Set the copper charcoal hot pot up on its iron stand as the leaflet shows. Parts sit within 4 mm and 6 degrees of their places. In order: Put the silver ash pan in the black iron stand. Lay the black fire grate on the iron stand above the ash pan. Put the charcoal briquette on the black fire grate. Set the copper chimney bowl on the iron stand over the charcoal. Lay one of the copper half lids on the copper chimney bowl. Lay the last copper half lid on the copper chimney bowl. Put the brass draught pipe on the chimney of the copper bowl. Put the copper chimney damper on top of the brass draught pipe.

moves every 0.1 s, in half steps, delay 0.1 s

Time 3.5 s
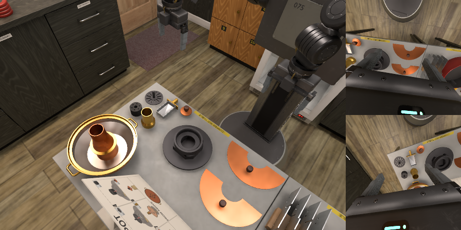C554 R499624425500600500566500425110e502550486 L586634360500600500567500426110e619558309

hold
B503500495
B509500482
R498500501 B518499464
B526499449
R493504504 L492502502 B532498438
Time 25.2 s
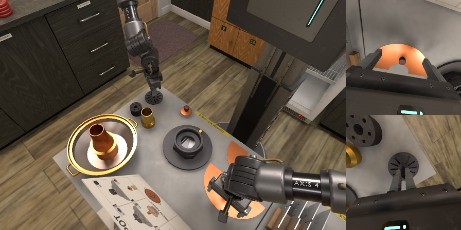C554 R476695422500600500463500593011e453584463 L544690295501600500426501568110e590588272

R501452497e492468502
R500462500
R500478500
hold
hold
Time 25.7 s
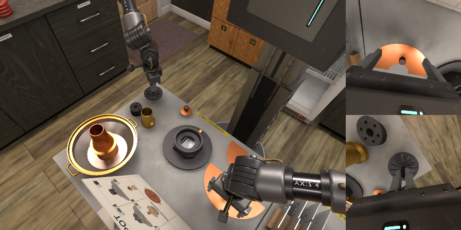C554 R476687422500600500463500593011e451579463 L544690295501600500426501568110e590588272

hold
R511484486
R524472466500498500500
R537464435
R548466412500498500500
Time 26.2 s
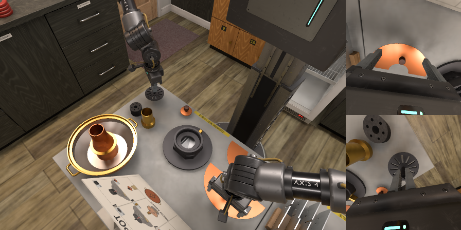C554 R479684416500600500463500593011e451578457 L544690295501600500426501568110e590588272

R556468395500498500500e501498370
R558468391500496500500e508494362
R560468391e518492360
R564468393e526492367
R565470392500498500500e536490369
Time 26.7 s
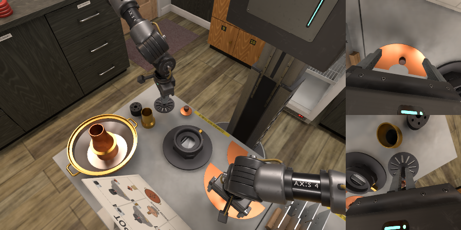C554 R493676391500600500461500592011e453577426 L544690295501600500426501568110e590588272

R566476394500496500500
R565480397
R565484397
R560486399498498501500
R558492405
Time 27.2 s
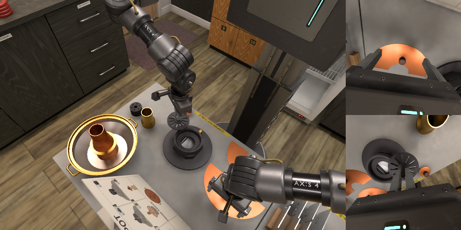C554 R508672366500600500459500591011e465577399 L544690295501600500426501568110e590588272

R546502422
R535516440
R519532466
R507544488
R498548501e511528499
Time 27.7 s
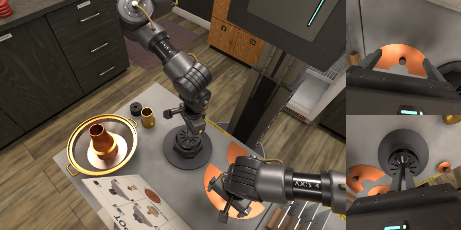C554 R516677354500600500459500591011e475581389 L544690295501600500426501568110e590588272

R498542501
R500532500
R502522499
R500512500
hold
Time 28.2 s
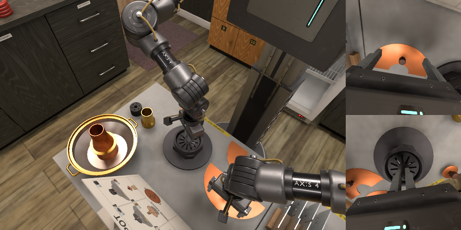C554 R516685354499600500459500591011e476586389 L544690295501600500426501568110e590588272

hold
hold
R501504502502500499540
R501504502502500499540
R501504502500500500540
R501504502500500500540
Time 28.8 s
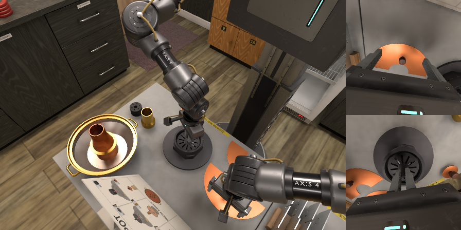C554 R516685354500600500459500591027e477586389 L544690295501600500426501568110e590588272

R498500501500500500540
R498500501500500500540
R498500501500500500530
R500500500
hold
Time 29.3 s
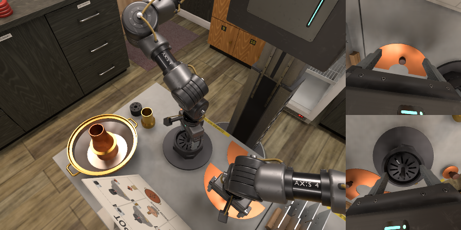C554 R515685354500600500459500591086e476586389 L544690295501600500426501568110e590588272

hold
R500496500
R500478500
R498460501
R489452510500502500500
R474458519500506500500
R447470537500510500500
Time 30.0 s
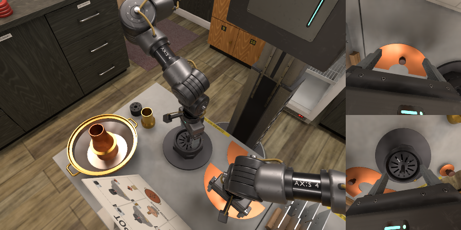C554 R514678355499600500459500591086e473581391 L544690295501600500426501568110e590588272

R424482550500514500500
R412492561500516500500
R409496564501518497500e441482589
R407496570502520499500e445482593
R408496572500520500500e450480598
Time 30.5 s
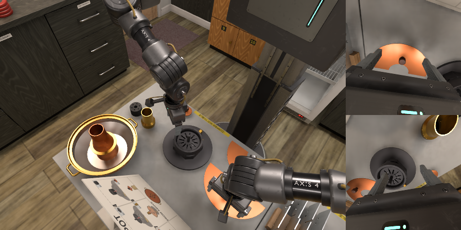C554 R496675367500600500471500596086e459576409 L544690295501600500426501568110e590588272

R406498573500520500500
R407498570500520500500
R405498571500520500500
R407500570500518500500
R410508571500518500500
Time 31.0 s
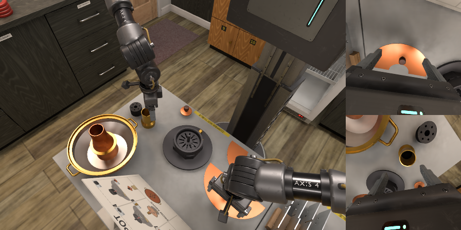C554 R474674384500600500487500599086e451573433 L544690295501600500426501568110e590588272

R417518572500516500500e489494581
R434534566501512502500
R451544555
R475548535
R488542517
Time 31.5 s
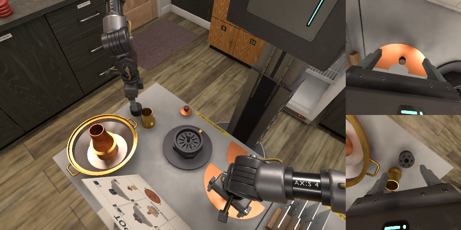C554 R458681399500600500497500600086e450575447 L544690295501600500426501568110e590588272

R498534505500500500500
R500524500
R502512499
hold
hold
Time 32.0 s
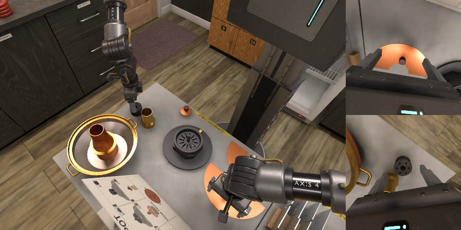C554 R457687400500600500497500600086e450578447 L544690295501600500426501568110e590588272

R500516500
R499532498
R502544499
R500544500
R500538500
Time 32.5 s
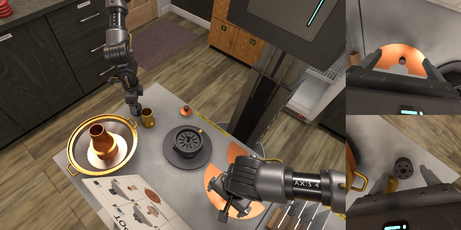C554 R457694400500600500497500600086e452583445 L544690295501600500426501568110e590588272

R498530501
R500516500
hold
hold
hold
R500500500500500500464
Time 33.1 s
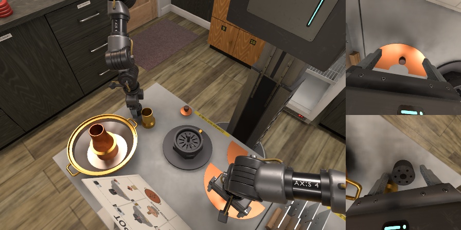C554 R457698400500600500497500600086e453586444 L544690295501600500426501568110e590588272

hold
hold
hold
hold
hold
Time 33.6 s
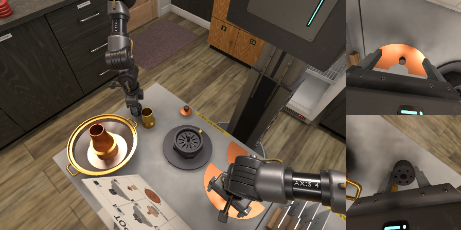C554 R457699400500600500497500600054e453586444 L544690295501600500426501568110e590588272

R500490500
R500472500
R500456500e489468510
R502452499e488464508
R502462499
hold
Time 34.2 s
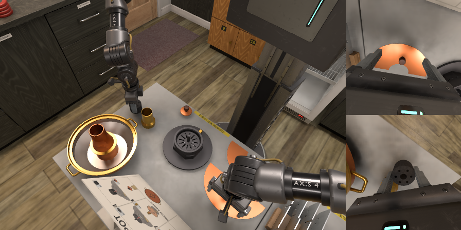C554 R457691400500600500497500600054e451580446 L544690295501600500426501568110e590588272

hold
hold
R504474498
R511446495
R524418486500502500500
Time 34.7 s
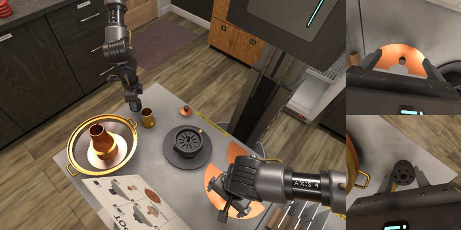C554 R457687400500600500497500600054e450577446 L544690295501600500426501568110e590588272

R542412477
R561420461500502500500
R575440448e501474439
R586464434502502499500e506486417
R592478424e515500399
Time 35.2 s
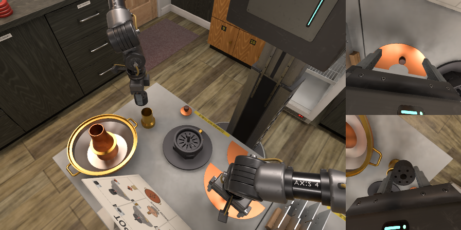C554 R470670392499600500498500600054e449569437 L544690295501600500426501568110e590588272

R593490421500502500500e525512392
R593496421500502500500e531514391
R592498424e539514392
R596498424499502498500e547512390
R595496425
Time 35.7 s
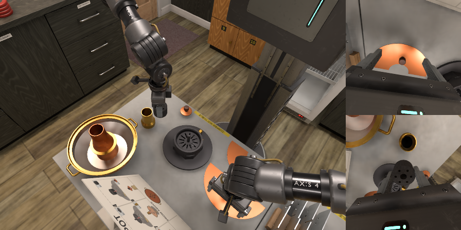C554 R491668373500600500500500600054e457572412 L544690295501600500426501568110e590588272

R595496425500502500500e559500393
R587496427e563486396
R576500436e560490413
R557512452e547506441
R540524467e537520462
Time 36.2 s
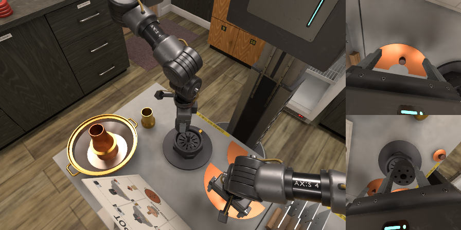C554 R512668357500600501501499600054e471572390 L544690295501600500426501568110e590588272

R519538484
R506546495
R499548498
R498548501e505544511
R500544500
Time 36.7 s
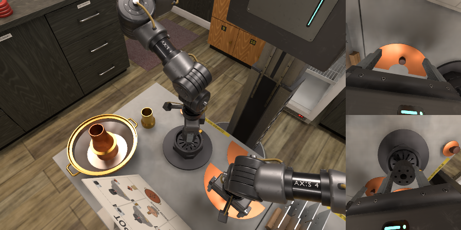C554 R515677354500600501501499600054e475580388 L544690295501600500426501568110e590588272

R501542502
R503532501
R501524502
R501512502
hold
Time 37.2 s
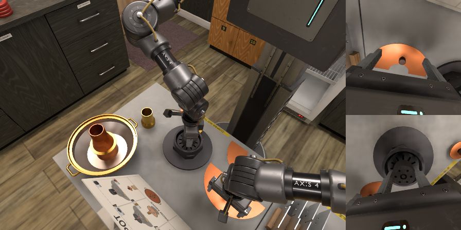C554 R516686354500600500501500600054e477586389 L544690295501600500426501568110e590588272

R500502500
hold
hold
R500502500500500500532
hold
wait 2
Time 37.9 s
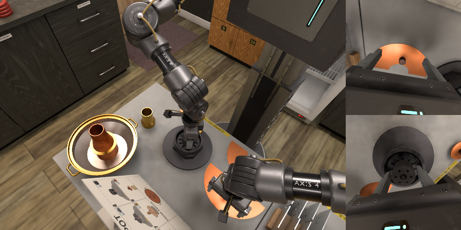C554 R516686354500600500501500600081e477586389 L544690295501600500426501568110e590588272

hold
hold
R500488500
R498466501
R489448501
R475442499
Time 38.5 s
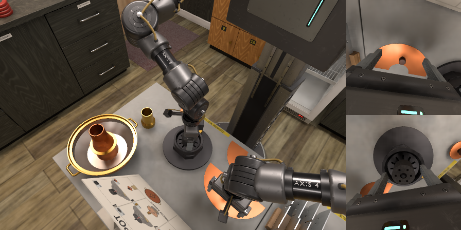C554 R515682354500600500501500600086e475583389 L544690295501600500426501568110e590588272

R449448496
R417454494
R395460494500498500500
R385460492
R386460494500498500500
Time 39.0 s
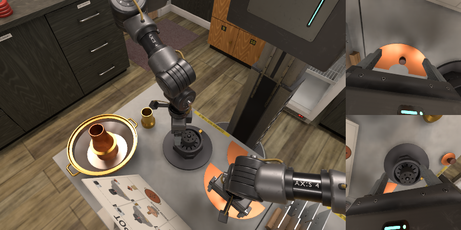C554 R499671353500600500500500600086e466572396 L544690295501600500426501568110e590588272

R386460491500498500500e471454532
R384462490e477454525
R385462487500498500500
R386464489500498500500
R385462492
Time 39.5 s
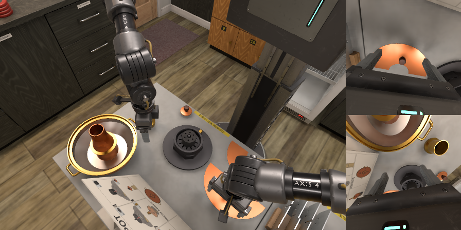C554 R472662350500600500499500600086e461563402 L544690295501600500426501568110e590588272

R381464494500498500500
R383462493
R388464490
R395466491
R414478493
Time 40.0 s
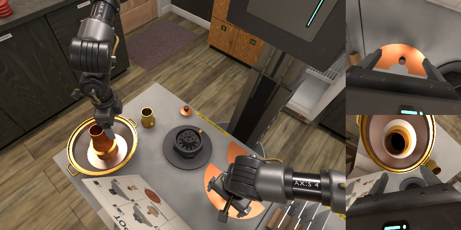C554 R444653348501600500497500600086e462558400 L544690295501600500426501568110e590588272

R435492494499500503500
R461508497
R482516500
R496516500
hold
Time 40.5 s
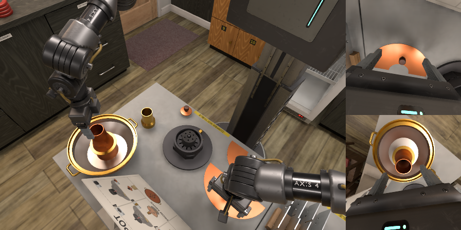C554 R433653347500600500497500600086e466561395 L544690295501600500426501568110e590588272

hold
hold
R500516500500500500503
R501534502
R501550502
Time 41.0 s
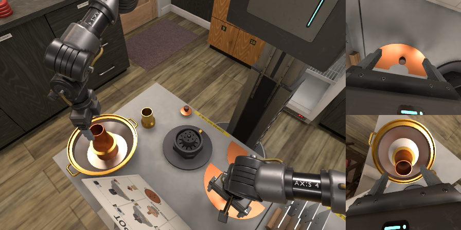C554 R433656347500600500497500600086e466564394 L544690295501600500426501568110e590588272

R501554502
R500548500500500500495
R501538502
R500520500
R498508501500500500506
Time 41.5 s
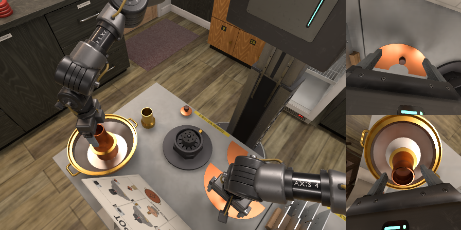C554 R433666347500600500497500600084e470572392 L544690295501600500426501568110e590588272

hold
hold
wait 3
R500500500498500501460
R500500500498500501460
R500498500500500500460
